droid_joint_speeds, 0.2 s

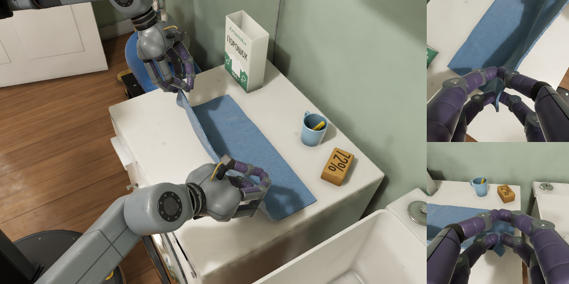R joints 65 28 -94 101 22 -29 141, 677 208 160, 51 70 -51, 81 -59 1, 0, tips 22 -4 176, 22 8 177, -22 12 177, -22 -9 177. L joints -48 41 53 127 -110 78 -109, 429 459 153, 44 -9 -89, -23 -97 -1, 0, tips 22 5 177, 22 -7 178, -22 -11 177, -22 7 177. Torso joints 719. Camera 718 -263 861, -17 61 -77, 96 27 0

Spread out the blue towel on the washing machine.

[-0.06, 0.22, -0.15, 0.21, 0.01, -0.06, -0.05, 1.00, 0.000, 0.000, 0.000, 0.000, 0.000, 0.000, 0.000, 0.000, 0.000, 0.000, 0.000, 0.000, -0.08, -0.26, -0.27, 0.19, -0.28, 0.02, -0.10, 1.00, 0.000, 0.000, 0.000, 0.000, 0.000, 0.000, 0.000, 0.000, 0.000, 0.000, 0.000, 0.000, -0.005]
